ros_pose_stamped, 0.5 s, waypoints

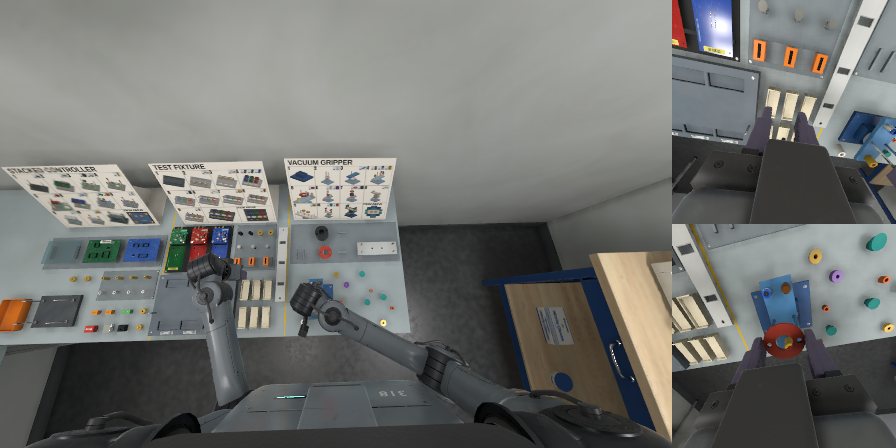R 211 76 154, 0 0 -100, -1 -100 0, 57. L 299 348 157, 0 0 -100, 0 -100 0, 34. Base. Camera 212 -2 980, 31 -1 -95, -3 -100 0
right_pose: {position: {x: 0.2110, y: 0.0757, z: 0.1540}, orientation: {x: -1.000, y: 0.007, z: 0.001, w: 0.000}}
right_gripper: {position: 0.0566}
left_pose: {position: {x: 0.2992, y: 0.3484, z: 0.1575}, orientation: {x: 1.000, y: 0.002, z: 0.002, w: 0.002}}
left_gripper: {position: 0.0342}
base: {forward: 0.0000, left: 0.0000, turn_left: 0.000}

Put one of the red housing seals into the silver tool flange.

right_pose: {position: {x: 0.2127, y: 0.0756, z: 0.1449}, orientation: {x: -1.000, y: 0.007, z: 0.001, w: 0.000}}
right_gripper: {position: 0.0464}
left_pose: {position: {x: 0.2992, y: 0.3484, z: 0.1575}, orientation: {x: 1.000, y: 0.002, z: 0.002, w: 0.001}}
base: {forward: 0.0001, left: -0.0001, turn_left: 0.000}
